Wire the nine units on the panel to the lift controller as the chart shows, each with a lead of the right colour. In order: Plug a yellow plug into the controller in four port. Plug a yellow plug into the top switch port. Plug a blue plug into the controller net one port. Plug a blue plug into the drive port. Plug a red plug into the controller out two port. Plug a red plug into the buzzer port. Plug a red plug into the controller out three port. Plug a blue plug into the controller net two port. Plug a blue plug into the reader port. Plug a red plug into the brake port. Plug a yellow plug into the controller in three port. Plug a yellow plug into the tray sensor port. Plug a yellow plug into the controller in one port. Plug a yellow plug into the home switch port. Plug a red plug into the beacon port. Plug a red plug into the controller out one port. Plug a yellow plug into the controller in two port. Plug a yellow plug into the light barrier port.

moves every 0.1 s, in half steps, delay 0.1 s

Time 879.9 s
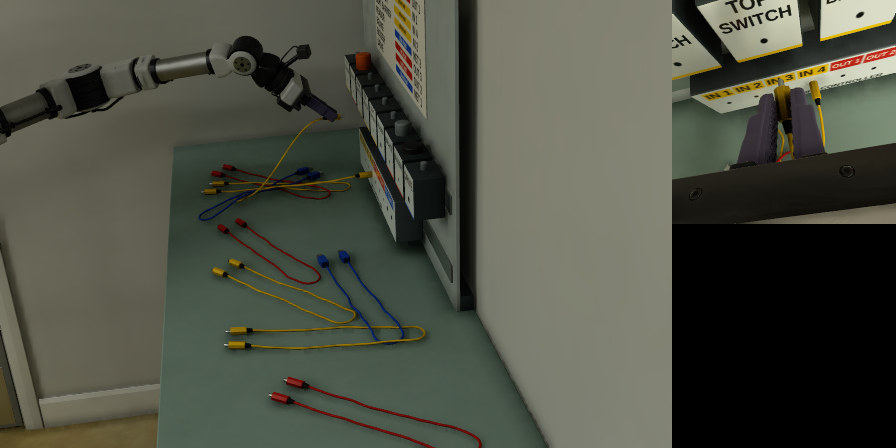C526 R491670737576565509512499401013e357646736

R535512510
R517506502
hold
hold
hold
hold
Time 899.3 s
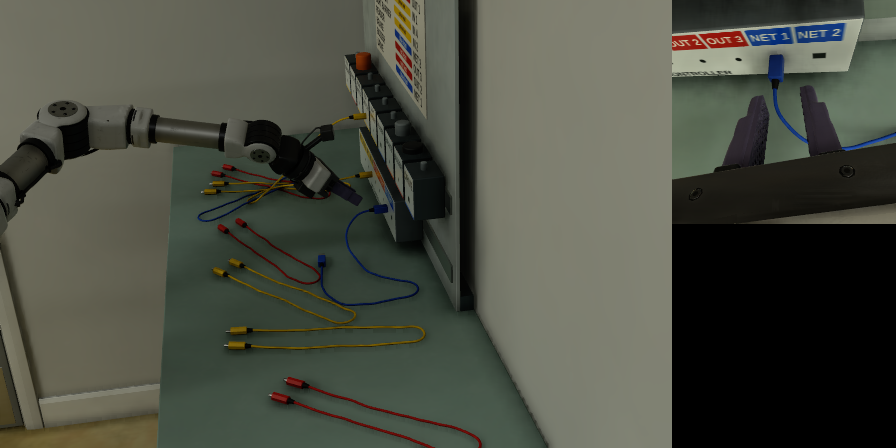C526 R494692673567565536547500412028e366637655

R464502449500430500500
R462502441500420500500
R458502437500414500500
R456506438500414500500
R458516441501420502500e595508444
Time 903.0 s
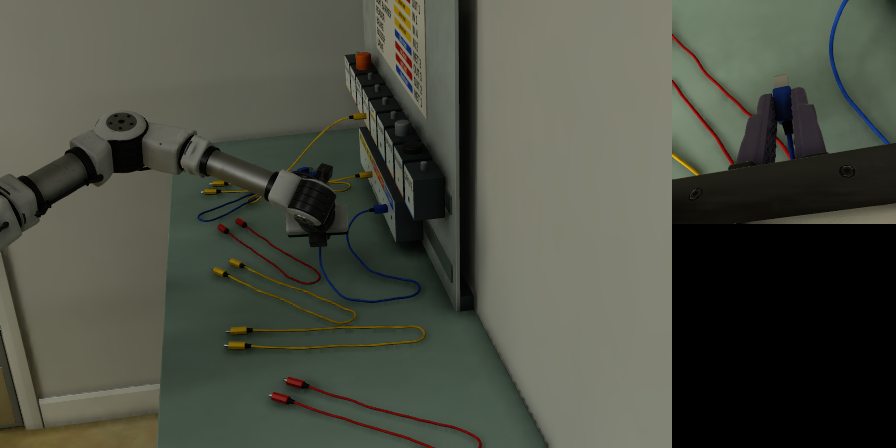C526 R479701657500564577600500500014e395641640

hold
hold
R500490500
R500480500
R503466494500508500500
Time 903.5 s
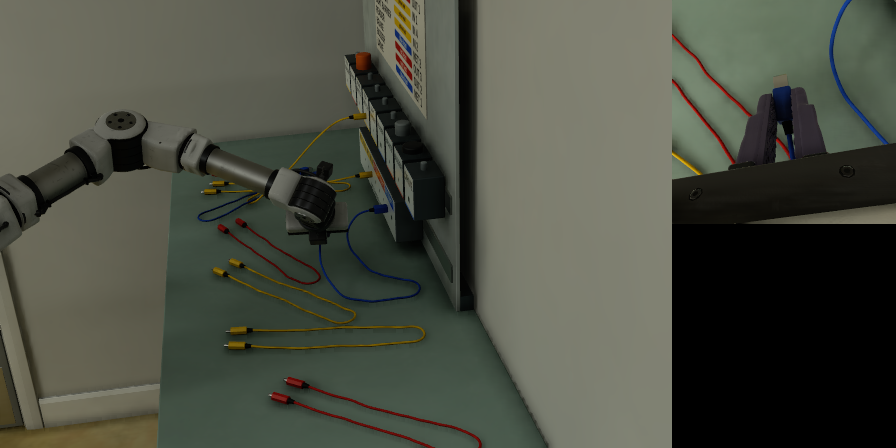C526 R478699657500564577600500500014e395640640

R508456486500520500500
R518442471500538500500
R528432457500554500500
R538422444500570500500
R544420439500578500500
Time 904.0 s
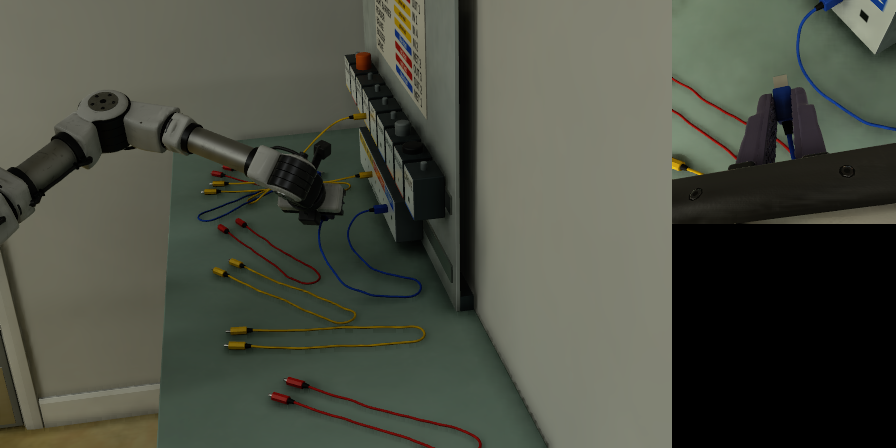C526 R484684649528564571593500463014e386630643

R543426434498582501500e439492534
R542436433497584499500e441512538
R541452431499584498500
R543466430499582498500
R546482435499572498500
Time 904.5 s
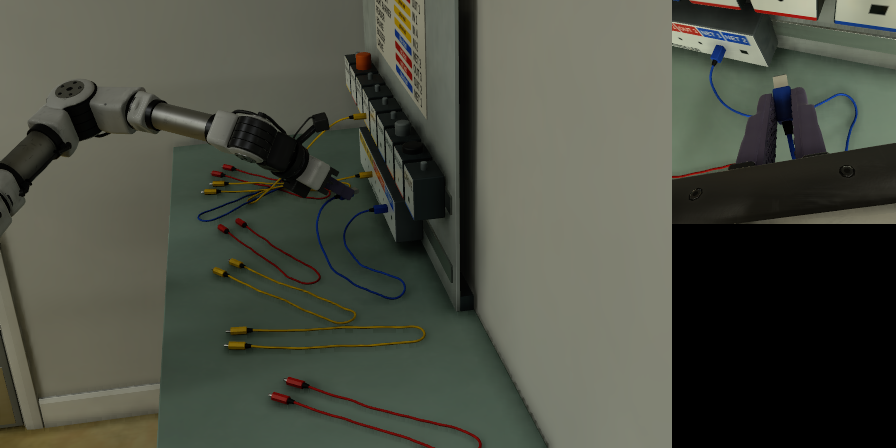C526 R495669631568565535545500411014e374629650

R551494448499560498500
R560508468500542500500
R564516487500524500500
R551518497498512501500
R533512502
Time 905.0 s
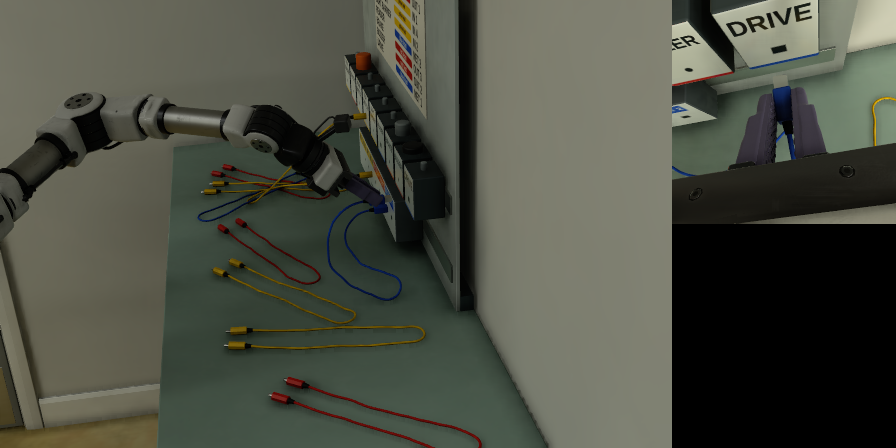C526 R510671624575565510513500401014e380636649

R515506503499500498500
hold
hold
hold
R508498502
R515498503
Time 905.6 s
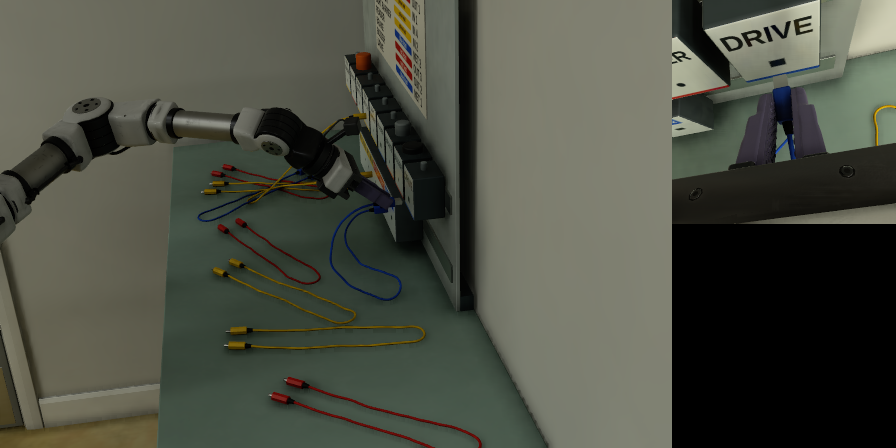C526 R511671625576564510514500401014e381637648

R519498501
R516498500
R514498501
R514498504
R516496505
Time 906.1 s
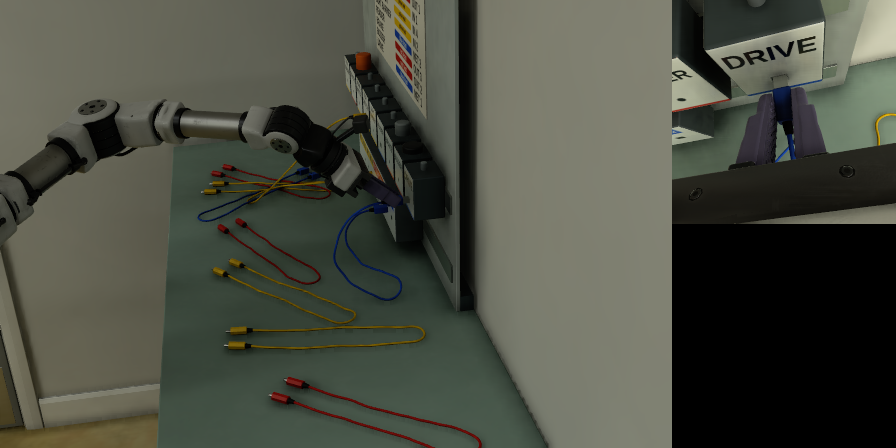C526 R515671625576565510514500401014e385637647

R518496504
R521498504
R524498505
R519498505
hold
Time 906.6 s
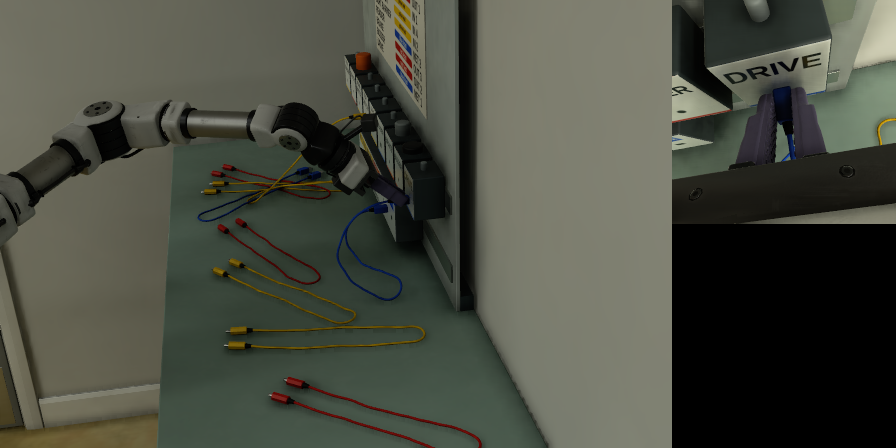C526 R517671626575566510514500401014e387638645

R511498503
R505498502
hold
R505498502
hold
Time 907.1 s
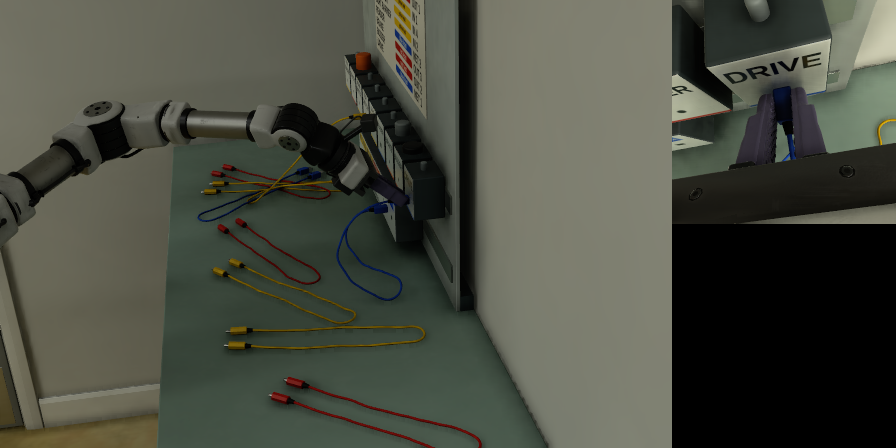C526 R517671626575565510514500401014e387638645

hold
R505498502501500497514
hold
hold
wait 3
R492498498
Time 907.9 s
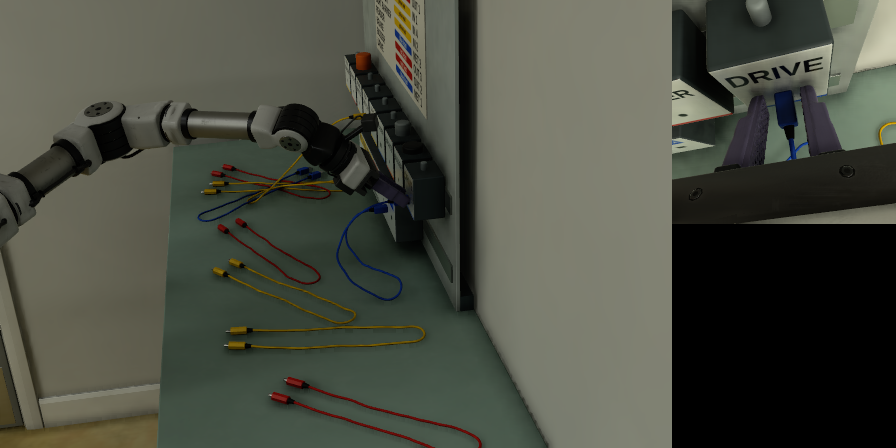C526 R518670626576564510514500401028e387638645

R477492497
R458482494
R440472495500498500500
R433472503500490500500
R436480520501478502500
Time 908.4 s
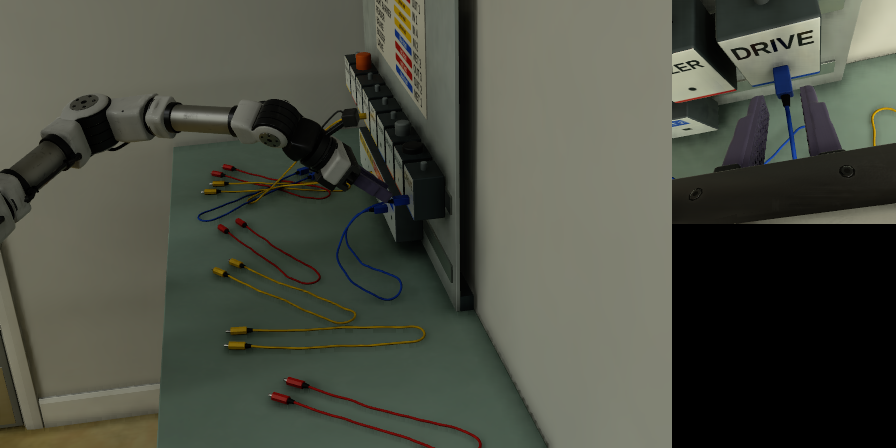C526 R507666625576564512516500401028e378634649

R437492547501464502500e457464508
R430500571498450501500
R421508592498436501500
R411514603500424500500e476490507
R406522610501416502500e489512509
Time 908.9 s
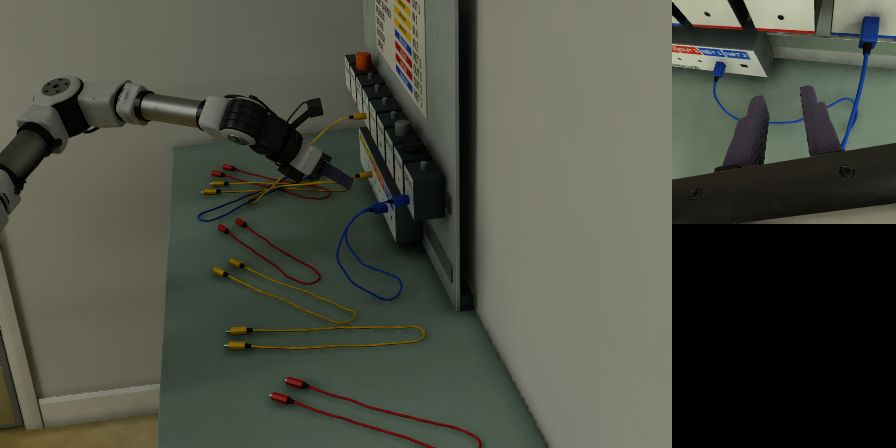C526 R485666646559564550565499424028e368627651

R405530613500414500500
R408538614500414500500
R411540612501414502500
R410548610501414502500e519512496
R403556609501414502500e515514498
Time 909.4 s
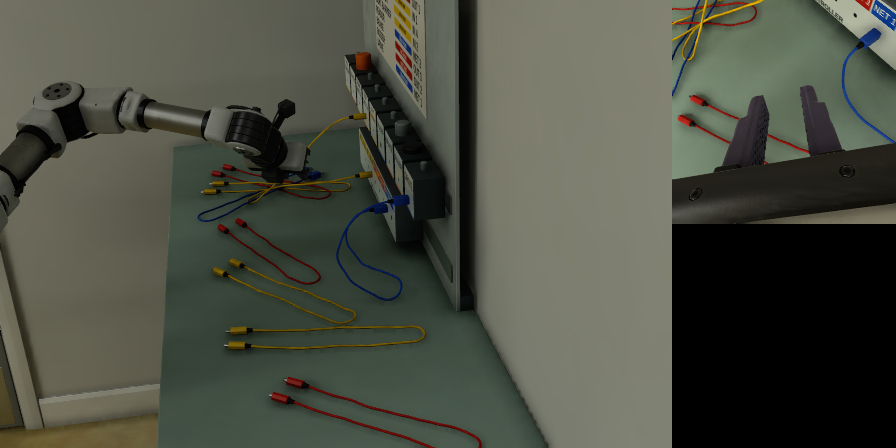C526 R464675671515564575598499481028e369631652

R399562607501416502500
R403564601498420501500
R417568588498430501500e517532502
R433566572501444502500e522514494
R452564550501460502500e522516494
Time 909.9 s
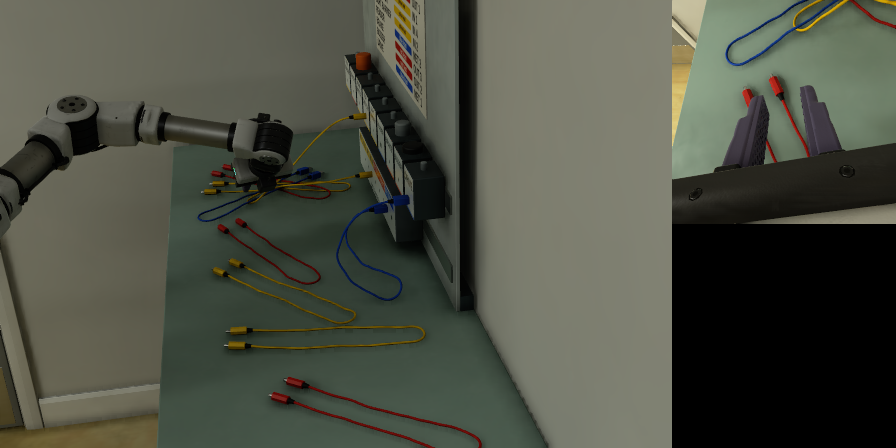C526 R440693697464564568588500547028e372637653

R471568530500476500500
R486562515500488500500
R497546506
R501526502
hold
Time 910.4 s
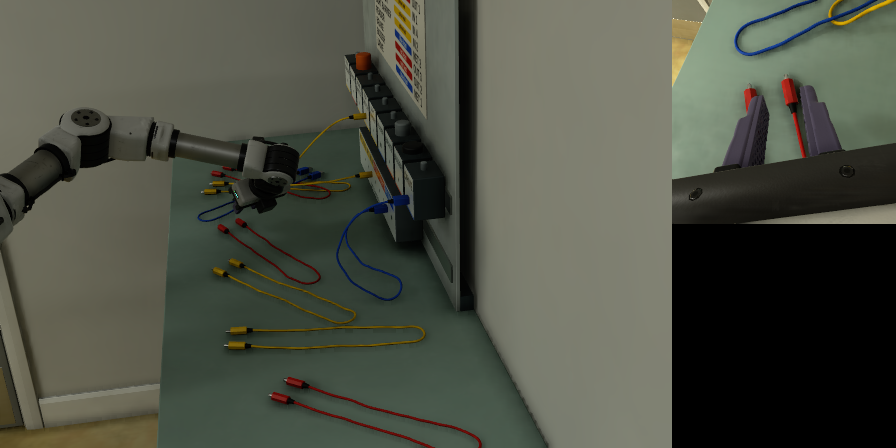C526 R437705700458564565584500554028e375644653

R500502500
hold
hold
R493508513500496500500
R487520526500494500500
R484530529500494500500
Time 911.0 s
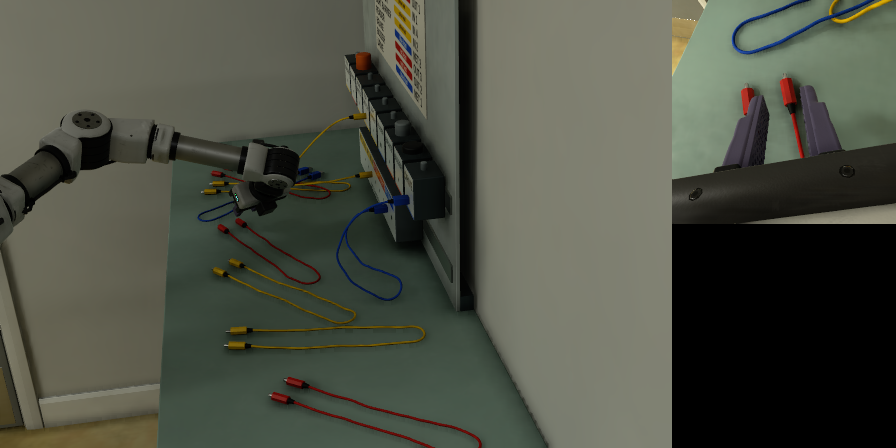C526 R436706702457564564583500556028e375645653

R487536526500496500500
R490534519
R492528514
R497522506
R499516503500500500472
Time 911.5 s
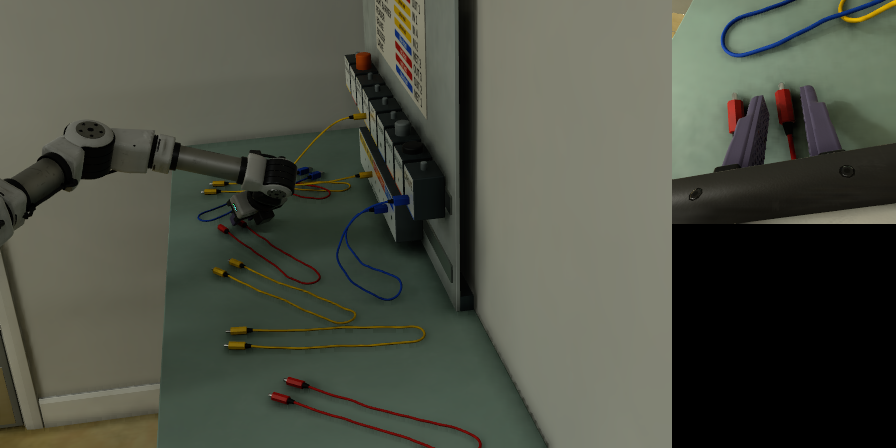C526 R434714707456564563582500558028e375650654

R502510499
R499506498
hold
hold
hold
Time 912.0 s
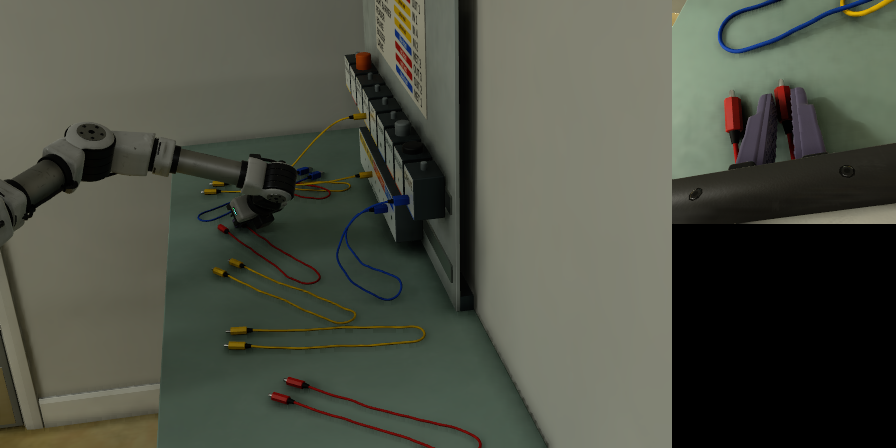C526 R434715706456564563582500558013e375650653

R501502502
R501496502
R502486503
R500464504
R497444504
R499436503
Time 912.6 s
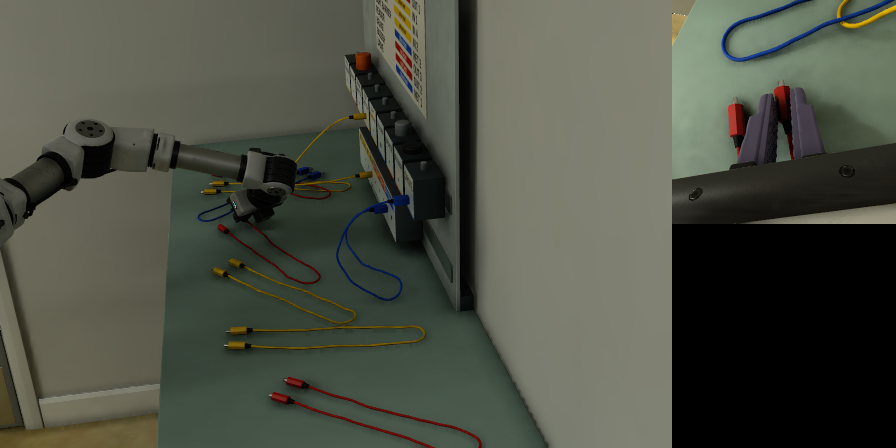C526 R434709707456564563582500557013e374647654

R500442500
R500464500
R498486501
hold
hold
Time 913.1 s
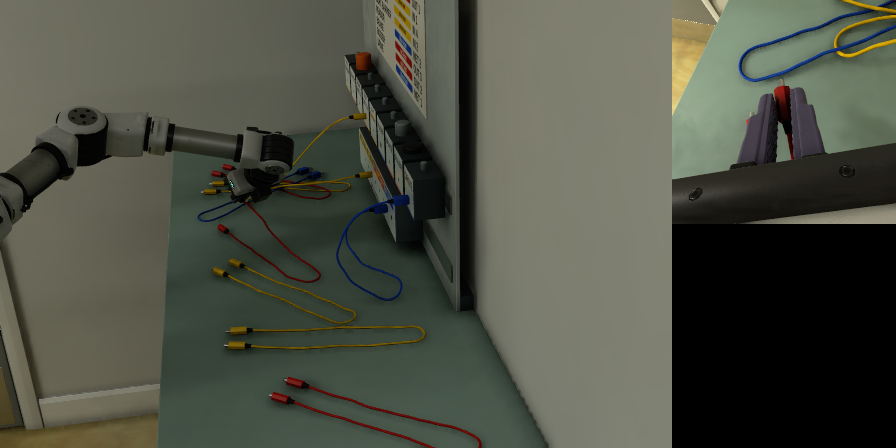C526 R434701707456564563582500558013e373642653

R500490500
R502480499
R505476497496504497500
R512478498494512497500
R524484498489526492500
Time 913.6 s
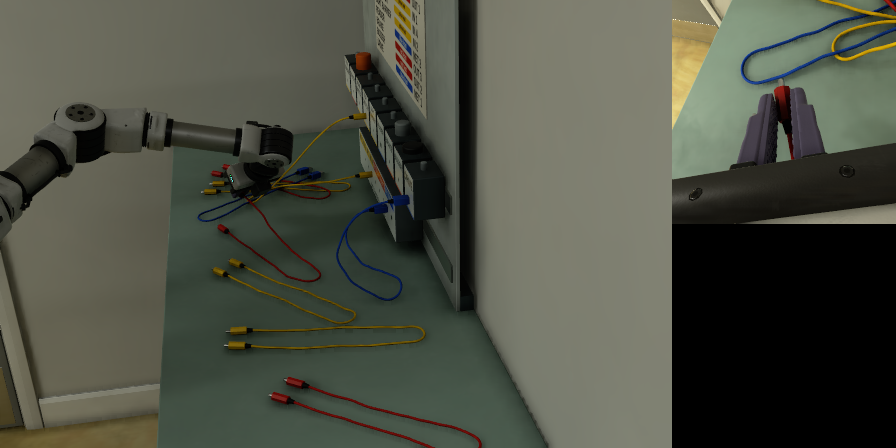C526 R435697707459566563584500555013e372640653

R537492497482540489500
R552494498474554490500
R566492499470568492500
R574490497469576494500
R576492496473580497500
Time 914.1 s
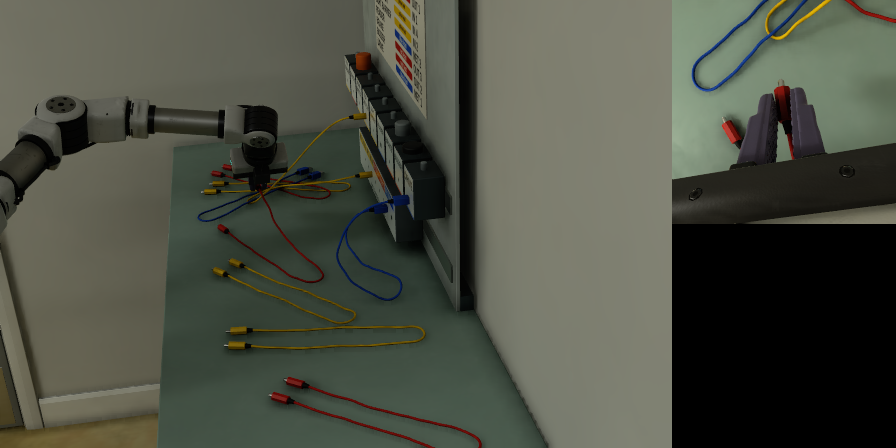C526 R449695706495581558600501508013e363637656

R579492494481582499500
R582496495489584501500
R584496494499584498500
R586498493506582494500
R580498492514582488500
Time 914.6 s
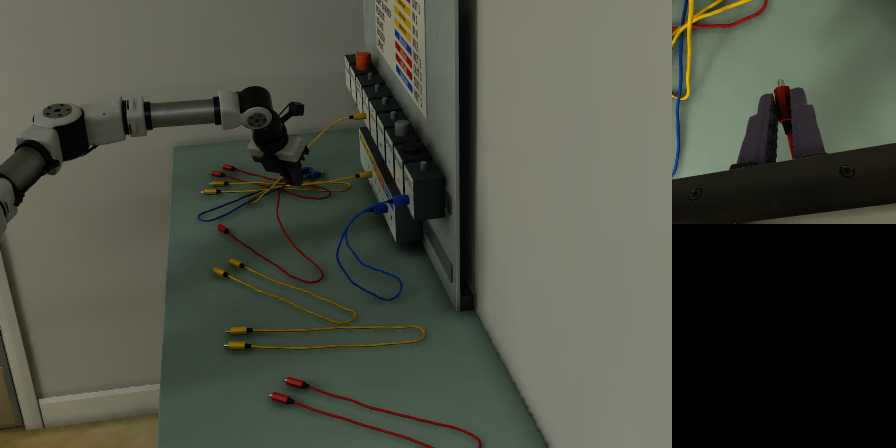C526 R472693705535585540575500434013e364643657

R577498491517582481500
R572498494518578474500
R569500496516570471500
R563506497509558472500
R559516499505544476500
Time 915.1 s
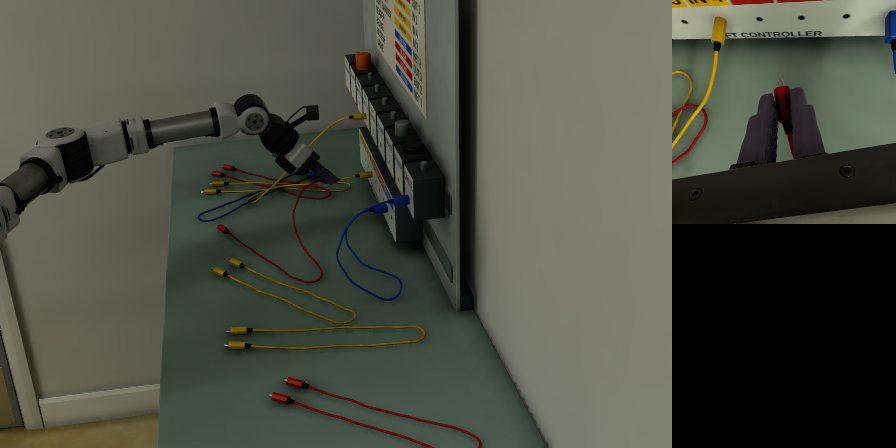C526 R489693704570569517524499403013e364656658

R558532502503528485500
R558542502504516491500
R545538502
R527526503
R514510504500500500500
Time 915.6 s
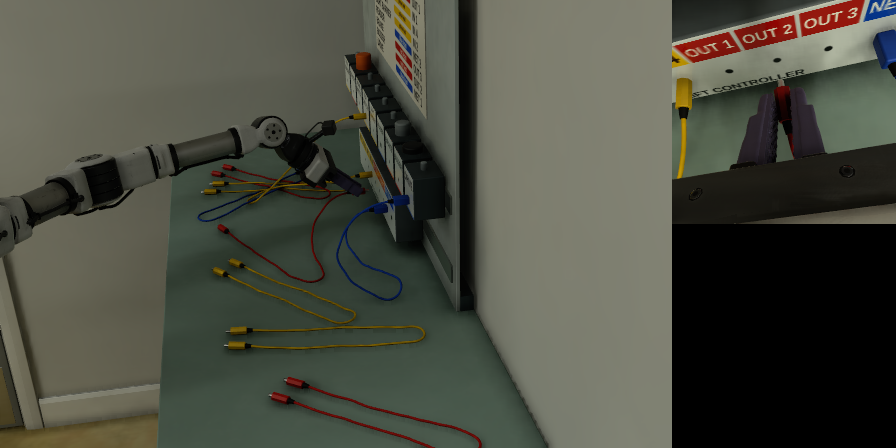C526 R500701704576564511514500401013e377665652

hold
hold
hold
R507498501
R516496500
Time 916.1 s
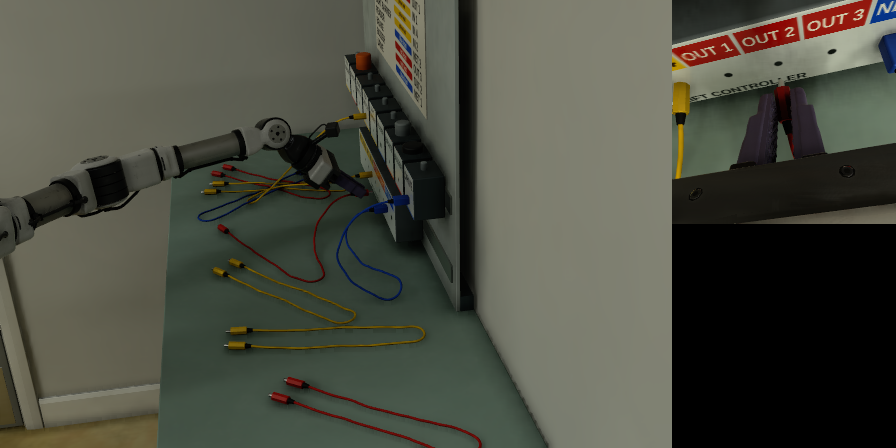C526 R501701705576564511514500401013e379665651

R521496500
R519496501
R514498501
R513498499
R515498498
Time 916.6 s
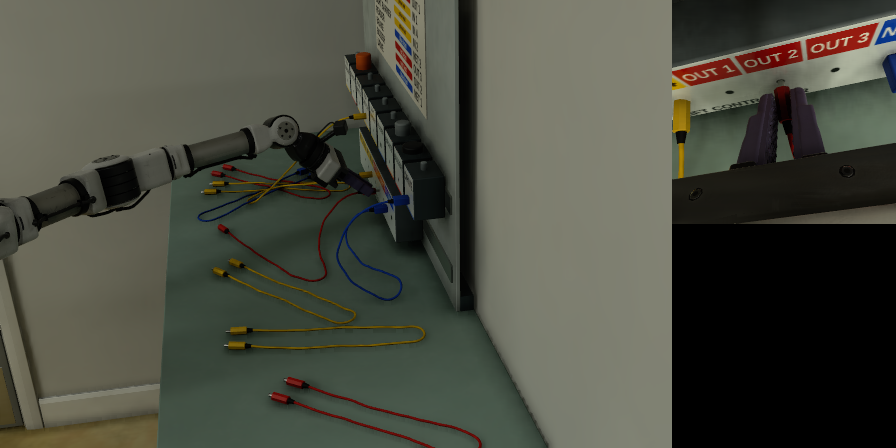C526 R505700705575565511514500401013e385664648

R518500499
R520498503
R522498502
R517498502
hold
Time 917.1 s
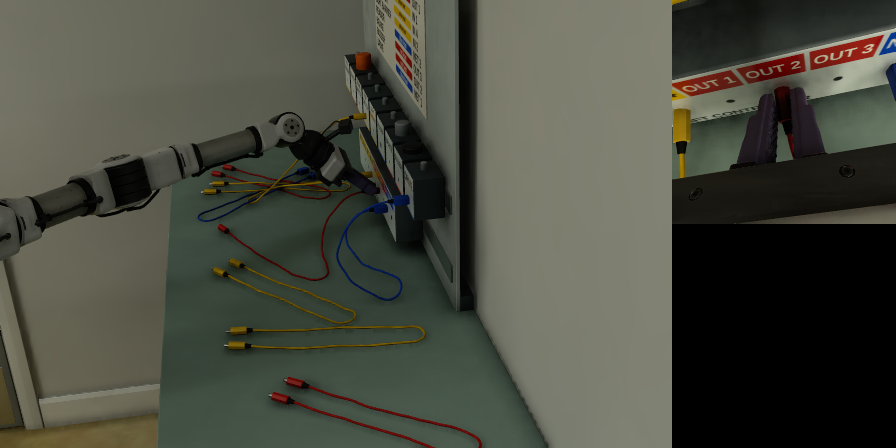C526 R506700705574566510513499401013e391662644

R509498500
R506496499
R504496500
hold
hold
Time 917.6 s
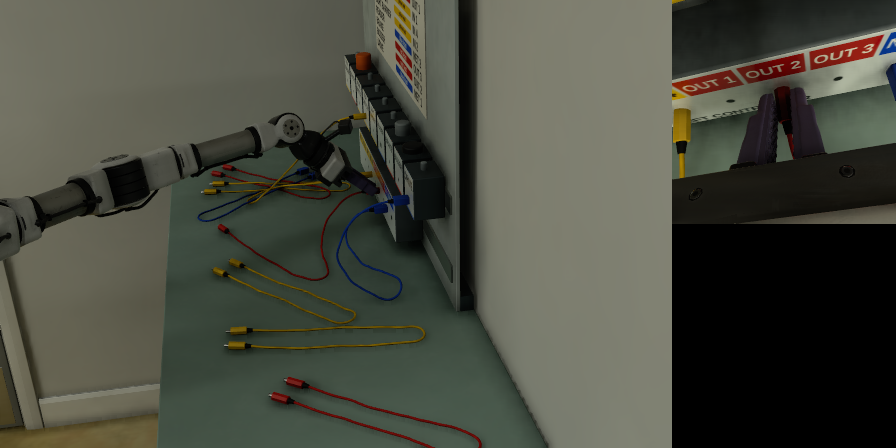C526 R506700705575565510514500401013e390663645

R506496499501500497515
hold
hold
hold
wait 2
R498500501
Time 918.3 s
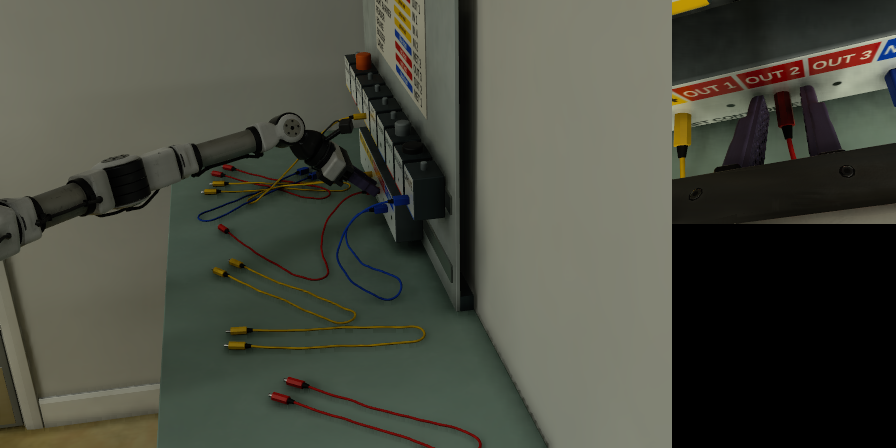C526 R507700705576565510514500401028e390663645

R488490500
R474476499
R455458498500498500500
R444448495499494503500
R443460493498484508500
